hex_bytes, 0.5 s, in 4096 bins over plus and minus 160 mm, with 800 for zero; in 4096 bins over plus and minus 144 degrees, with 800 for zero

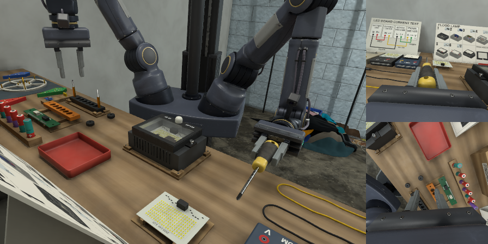R -309 191 691, 0 100 -1, -89 0 -46, 39. L 191 286 443, -56 5 -83, -83 0 56, 33. Base. Camera 1163, 2 43 90, 100 -5 0

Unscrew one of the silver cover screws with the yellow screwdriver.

7FE7FB7FE8017FE801A569738E37CD808818890FFF800800800
